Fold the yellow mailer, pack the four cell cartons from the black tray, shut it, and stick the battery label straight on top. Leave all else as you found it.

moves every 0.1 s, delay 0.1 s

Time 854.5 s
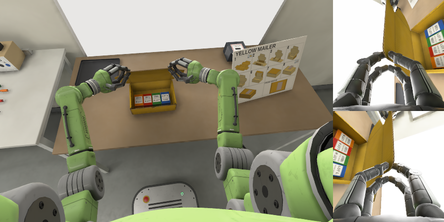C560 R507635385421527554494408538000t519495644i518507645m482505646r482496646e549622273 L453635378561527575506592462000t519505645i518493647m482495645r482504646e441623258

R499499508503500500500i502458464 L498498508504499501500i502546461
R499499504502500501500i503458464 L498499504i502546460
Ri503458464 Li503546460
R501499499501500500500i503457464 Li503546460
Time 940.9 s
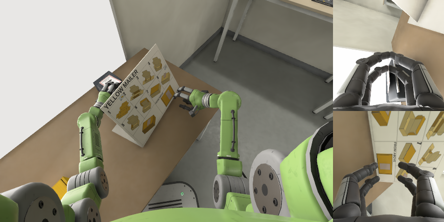C560 R517663359434560545446420527044t518470647i518530646m482530647r482470647e548631255 L433670386531515594515597480000t518507643i518498642m482495643r482505643e441636259

L497487495497500496500
L496485493498500496500
L495484491498500496500
L494483490498500497500
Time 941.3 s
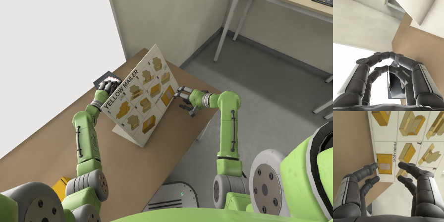C560 R517663359434560545446420527044t518470647i518530646m482530647r482470647e548631255 L432664383532517593522594475000t518507643i518498642m482495643r482505643e441635256

L488482486498500497500
L482482482498500498500
L478482480499500498500
Re500501501 L478483479499500498500e499493492
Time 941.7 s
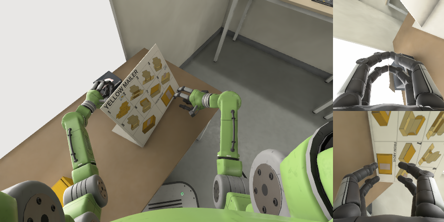C560 R517663359434560545446420527044t518470647i518530646m482530647r482470647e548631255 L425657377532519593525593473000t518507643i518498642m482495643r482505643e441633252

L478488478
L477493477
L477494478
L477494478
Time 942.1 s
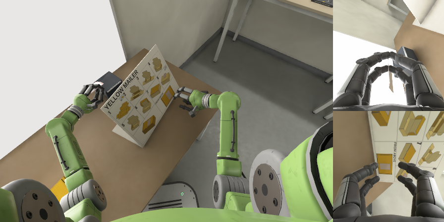C560 R517664359434560545446420527044t518470647i518530646m482530647r482470647e548632255 L416655369532519593526592472000t518507643i518498642m482495643r482505643e441632249

L478493478
L480494478
L487496486
hold
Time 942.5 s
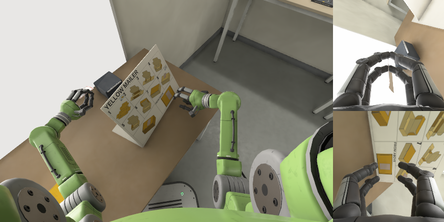C560 R517664359434560545446420527044t518470647i518530646m482530647r482470647e548632255 L407652360532519593526592472000t518507643i518498642m482495643r482505643e441632247

hold
hold
L501499499
hold
hold
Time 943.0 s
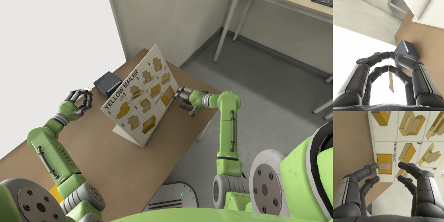C560 R517664359434560545446420528044t518470647i518530646m482530647r482470647e548632255 L407652359533519593526592472000t518507643i518498642m482495643r482505643e440632246

hold
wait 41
B493501500
B482503500
B468505500
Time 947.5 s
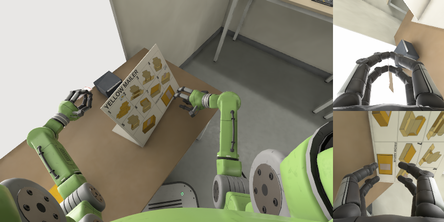C560 R517664359434560545446420528044t518470647i518530646m482530647r482470647e548632254 L407653359533519593526592472000t518507643i518498642m482495643r482505643e440632246

B457507500
B446508500
B440509500
B436509500
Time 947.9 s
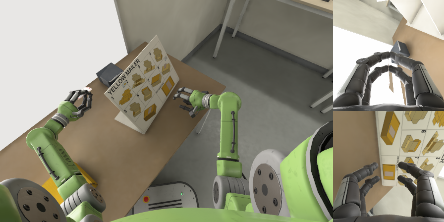C560 R517663359434560545446420527044t518470647i518530646m482530647r482470647e548632254 L407652359533519593526592472000t518507643i518498642m482495643r482505643e441632246

B436510500
B439510500
B445509500
B452507500
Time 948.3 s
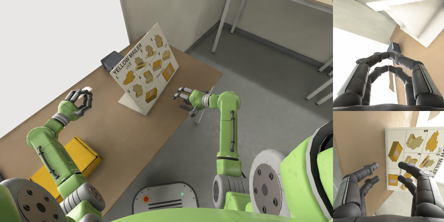C560 R516663360434560545446420527044t518470647i518530646m482530647r482470647e548632259 L407652360533519593526592472000t518507643i518498642m482495643r482505643e440632250

B462505500
B475504499
B488502500
B497501504
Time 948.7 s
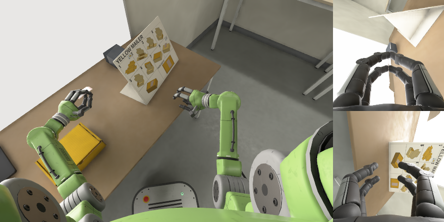C560 R516663361434560546446420527044t518470647i518530646m482530647r482470647e548632257 L407651361532518593526593473000t518507643i518498642m482495643r482505643e440632249

B499502514
B498504525
B496505537
B494506547
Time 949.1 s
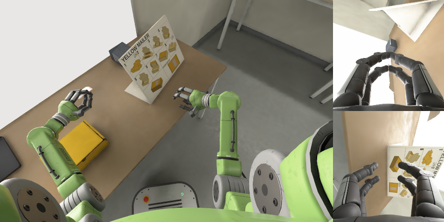C560 R516664359434560545446420528044t518470647i518530646m482530647r482470647e548632253 L407652359532519593526592472000t518507643i518498642m482495643r482505643e440632246

B492508557
B491509565
B490510571
B490511576
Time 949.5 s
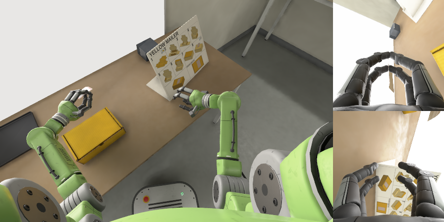C560 R517664359434560545446420527044t518470647i518530646m482530647r482470647e549632254 L407652359533519593526592472000t518507643i518498642m482495643r482505643e441632249

B490511579
B490511581
B489511580
B489511578
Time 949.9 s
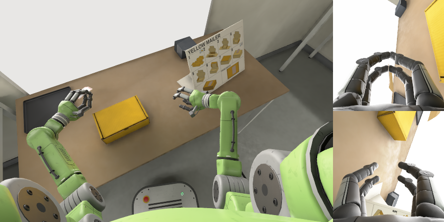C560 R517664359434560545446420528044t518470647i518530646m482530647r482470647e550632254 L407652359533519593526592472000t518507643i518498642m482495643r482505643e442632249

B490510574
B491509568
B492508561
B494507552
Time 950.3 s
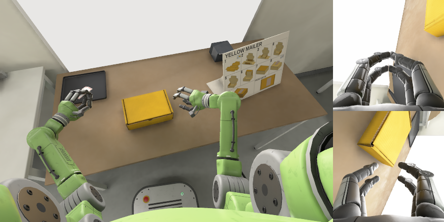C560 R517664360434560545446420527044t518470647i518530646m482530647r482470647e549632254 L407652360533519593526592472000t518507643i518498642m482496643r482505643e442632249

B495506542
B496505531
B497503520
hold
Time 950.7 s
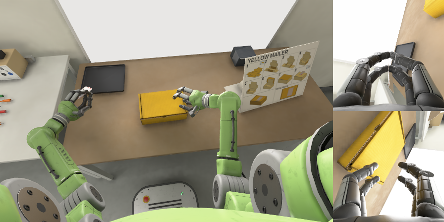C560 R517664360434560545446420528044t518470647i518530646m482530647r482470647e549632255 L407652360533519593526592472000t518507643i518498642m482496643r482505643e441632247

hold
hold
hold
hold
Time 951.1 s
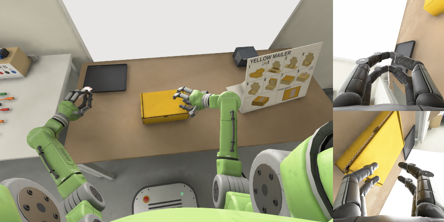C560 R516664360434560545446420528044t518470647i518530646m482530647r482470647e548632255 L407652360533519593526592472000t518507643i518498642m482496643r482505643e440632246

hold
hold
hold
hold
hold
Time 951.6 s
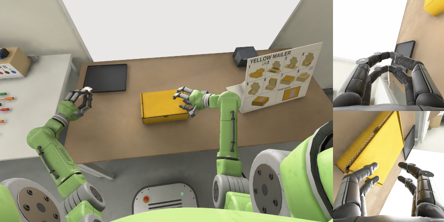C560 R517664359434560545446420527044t518470647i518530646m482530647r482470647e548632255 L407652359533519593526592472000t518507643i518498642m482496643r482505643e440632247

hold
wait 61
R504497502493501502500t500502500i500499500m500498500r500502500 L516499499501504500500
R507495506487503503500t500505499i500494499m500493499r500507499 L532499498501508501500
R509494508484504503500t500516495i500478494m500478493r500523493 L540500498501510501500
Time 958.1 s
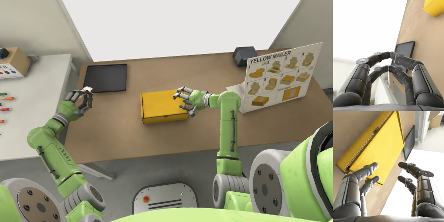C560 R517663360434561543447421531044t518470647i518530646m482530647r482470647e548632257 L409652360534518592526593472000t518507643i518498642m482496643r482505643e441632246

R508494507484504504500t500504500i500497500m500497500r500503500 L540500498502510501500
R508494507484503504500t500505499i500495499m500494499r500506499 L539500498502510501500
R507494507484503503500t500497502i500506503m500506503r500493503 L539499497502510501500
R507493507484503503500 L539499497502510500500
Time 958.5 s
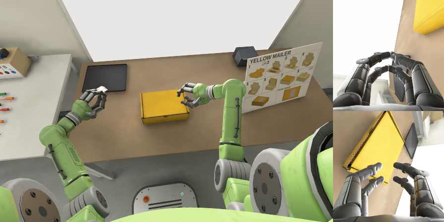C560 R520661363432566532454428551025t518479645i518520645m482519645r482481645e550628267 L426652359547517587520593471000t518507643i518498642m482496643r482505643e444633244

R507493506484504504500t500499502i500501502m500502502r500498502 L538499497502510500500
R507494506483504504500t500503500i500494499m500494499r500507499 L539499497502510501500
R507495507484504503500t500501500i500498500m500499500r500502500 L539499497502510501500
R507498508484504502500t500505498i500494498m500494498r500506498 L539499497502511501500
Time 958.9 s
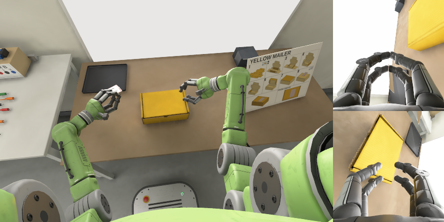C560 R523659366430568520461440570026t518479647i518520646m482520646r482480646e553623278 L443652358558516580515594471000t518507643i518498642m482496643r482505643e446633242

R507502507483505502500t500512496i500485495m500485495r500515495 L538500498502511500500
R506503508483506501500t500500501i500501501m500501501r500499501 L538499499501510500500
R505504508483507500500t500505498i500491497m500491497r500509497 L538499499501510501500
R505504508484507500500t500497502i500505503m500505503r500495503 L536500498502509501500
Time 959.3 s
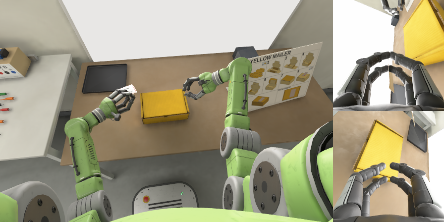C560 R526660369429570508468458585008t518487644i518511644m482510644r482490644e555617288 L460652357569515571510595471000t518507643i518498642m482496643r482505643e447634242

R506504508484507501500t500503500i500495499m500495499r500505499 L534502497502508501500
R506504508483507501500t500512495i500483492m500483492r500517492 L533502498501508501500
R506504509483507501500t500501502i500500502m500501502r500499502 L532502499501508500500
R506504509484507500500t500500501i500499501m500499501r500501501 L532503498501507500500
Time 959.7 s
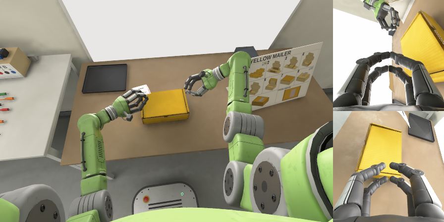C560 R528662373428569496479484596000t518492643i518504642m482506643r482494643e558609302 L477653357578515561504596472000t518507643i518498642m482496643r482505643e447634244

R506504508485506500500t500508497i500489495m500487494r500513494 L532504498501507501500
R503502504491504500500t500499501i500505502m500504502r500496502 L532504499502508501500
R501500500497501500500 L532504499502508500500
Rr500494502 L532503498501507500500
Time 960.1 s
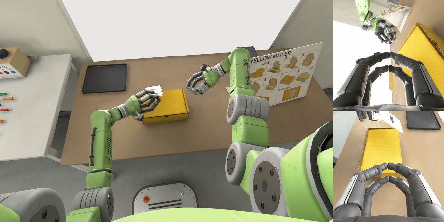C560 R530663375427567489486501599000t518491645i518505643m482506644r482494644e560605308 L489654356583514554501596473000t518507643i518498642m482496643r482505643e448634246

L530501498501507501500
Rm500501500 L519500499
hold
hold
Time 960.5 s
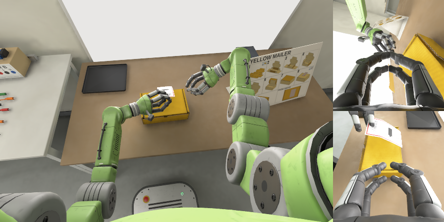C560 R530664375427567489485501599007t518488647i518512647m482512647r482488646e560605309 L501655356587514546498597475000t518507643i518498642m482496643r482505643e449635250

hold
hold
hold
R499498499
hold
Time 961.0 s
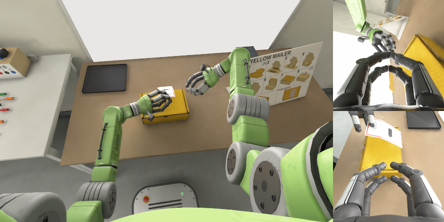C560 R530663375427567489485501599007t518488647i518512647m482512647r482488646e560605309 L501655356587514546498597475000t518507643i518498642m482496643r482505643e449634250

hold
R500499498
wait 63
L499505496
L499511494500499500500
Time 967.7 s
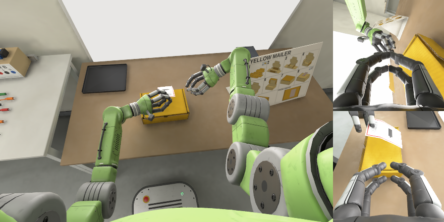C560 R530663375427567489485501599007t518488647i518512647m482512647r482488646e560605308 L501655356587514546498597475000t518507643i518498642m482496643r482505643e449634250

L499514493
L499513494500499500500
L499513495500498500500
L499512496
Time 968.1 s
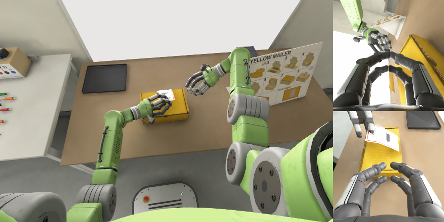C560 R530663375427567489485501599007t518488647i518512647m482512647r482488646e560605308 L501661354587514547498597475000t518507643i518498642m482496643r482505643e449636248

L499507496
L499502498
hold
hold
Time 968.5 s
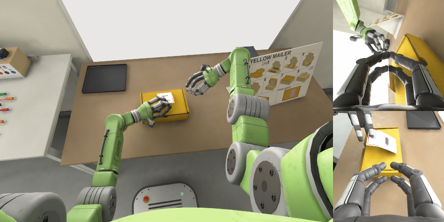C560 R530663375427567489485501599007t518488647i518512647m482512647r482488646e560605308 L501664353586514549498597475000t518507643i518498642m482496643r482505643e449636247

hold
hold
hold
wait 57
R489497499501500493500m500499500r500501500 L500501499
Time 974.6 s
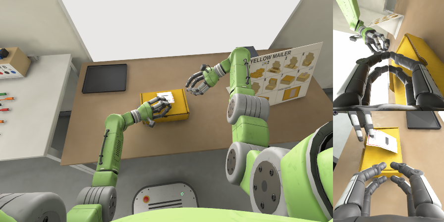C560 R530663375427567489485501599007t518488647i518512647m482512647r482488646e560605308 L501664353586514549498597475000t518507643i518498642m482496643r482505643e449636247

R478495499502500486500r500500501 L500503498
R472494499503500483500t500501500i500499500r500501500 L499503498
R472493499503500482500 L498503498
R472494499502500482500t500504499i500494498m500494498r500506498 L499503498
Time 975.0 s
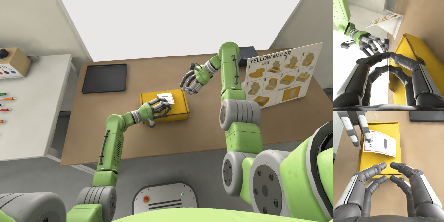C560 R522662375441580491485501599007t518489647i518511647m482511647r482488647e553605305 L501665353586514549498597475000t518507643i518498642m482496643r482505643e449636247

R473495500502500483500t500501500i500499500m500499500r500501500 L500504498
R475499500503500484500
R476504499503500484500m500501500r500499500
R477506498503500484500m500501500
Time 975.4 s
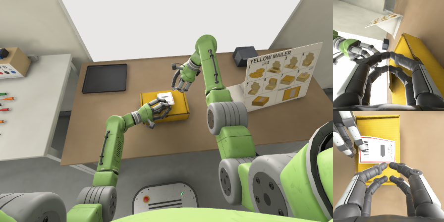C560 R511662376465594494486501599003t518490646i518510646m482510646r482490646e541605302 L501667352586514549498597475000t518507643i518498642m482496643r482505643e449637247

R477505498503500484500i500499500m500499500
R477505499502500485500i500499500m500500501
R477506499502500485500i500500501r500500501
R479509498503500485500i500501500
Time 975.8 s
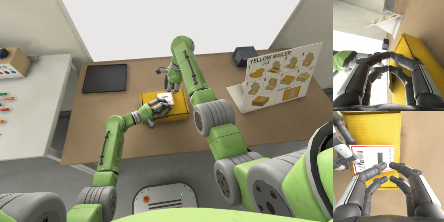C560 R502665376487599497486501599003t518490647i518509647m482510647r482490646e532604303 L501667352586514549498597475000t518507643i518498642m482496643r482505643e449637247

R483511496503500486500
R490507496502500492500
Re496504502
R500499499500500500500
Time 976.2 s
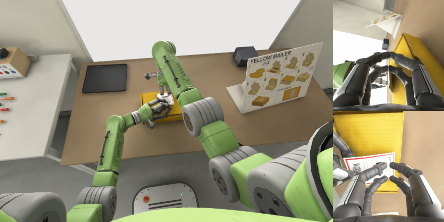C560 R498668375501600500486500599004t518490647i518510646m482510647r482490647e526604303 L501667352586514549498597475000t518507643i518498642m482496643r482505643e449637247

hold
Ri500499500
hold
hold
R501500499
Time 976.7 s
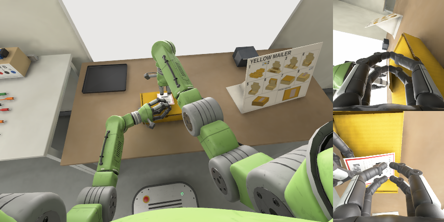C560 R497668375500600499486501599003t518490647i518509646m482510647r482490647e526604303 L501667352586514549498597475000t518507643i518498642m482496643r482505643e449637247

hold
hold
hold
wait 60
R500503499
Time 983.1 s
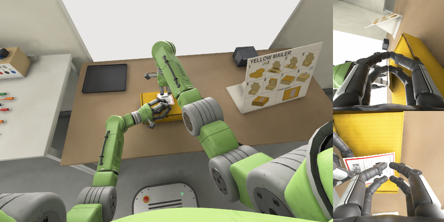C560 R497669375500600499486501599003t518490647i518509646m482510647r482490647e526604303 L501667352586514549498597475000t518507643i518498642m482496643r482505643e449637247

R500507499
R500508499
R500506499
R500506499 L500499500
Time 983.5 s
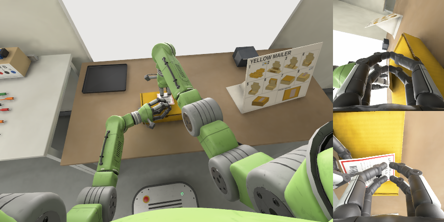C560 R497672375500600499486501599003t518490647i518509646m482510647r482490647e526605304 L501667352586514549498597475000t518507643i518498642m482496643r482505643e449637247

R500506499 L500499501
R500505499 L500500502
R500505499 L500500502
R500505499 L500499502
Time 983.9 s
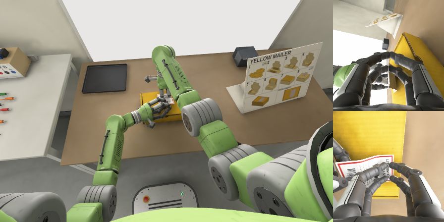C560 R497674375500600499486501599003t518490647i518509646m482510647r482490647e526606304 L501667353586514549498597475000t518507643i518498642m482496643r482505643e449637248

R500504499 L499499502
R500505498
R500506498i500501500m500501500 L500499500
Ri500501501
